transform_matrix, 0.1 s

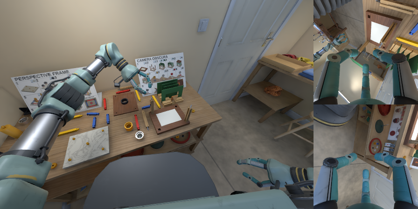R 194 -436 44, 43 43 -79, 90 -10 43, 49, tips 0 -33 147, 28 16 147, -28 17 147. L 561 8 251, -35 -63 -70, 47 53 -71, 42, tips 0 29 146, 25 -14 146, -25 -14 146. Base. Head -6 46. Camera 105 -10 605, 69 -7 -72, -10 -100 0
right matrix: -0.104 0.896 0.431 0.194 0.897 -0.103 0.430 -0.436 0.430 0.432 -0.793 0.044; gripper: 0.049; thumb: 0.000 -0.033 0.147; index: 0.028 0.016 0.147; middle: -0.028 0.017 0.147
left matrix: -0.810 0.470 -0.350 0.561 0.576 0.525 -0.627 0.008 -0.111 -0.709 -0.696 0.251; gripper: 0.042; thumb: 0.000 0.029 0.146; index: 0.025 -0.014 0.146; middle: -0.025 -0.014 0.146
base: 0.000 0.000 0.000
head: -0.099 0.803

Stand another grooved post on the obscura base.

right matrix: -0.104 0.896 0.432 0.194 0.897 -0.103 0.430 -0.436 0.430 0.432 -0.793 0.044; gripper: 0.050; index: 0.028 0.017 0.147; middle: -0.028 0.016 0.147
left matrix: -0.929 0.246 -0.277 0.530 0.360 0.775 -0.519 -0.016 0.087 -0.582 -0.808 0.220; index: 0.025 -0.015 0.146; middle: -0.025 -0.015 0.146
